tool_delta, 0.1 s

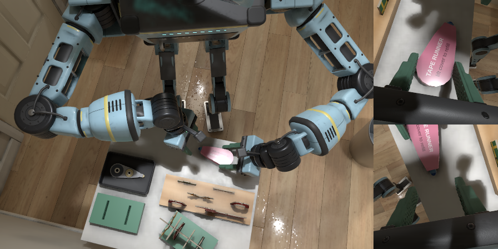R -21 963 282, 30 95 -12, -37 0 -93, 57. L 83 1006 245, -69 71 14, 21 0 98, 52. Base. Camera 1819, -4 94 33, 100 4 0

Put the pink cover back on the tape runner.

R500500500 L498500502500500500490
